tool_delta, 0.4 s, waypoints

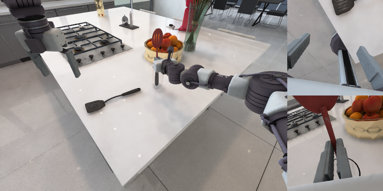R 73 357 671, -30 18 94, 95 0 31, 8. L -289 254 376, 0 100 0, 100 0 -7, 104. Head 4 44. Camera 533, 0 70 72, 100 0 0

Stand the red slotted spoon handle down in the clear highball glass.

R500500500500500500536 L500500500500500500500
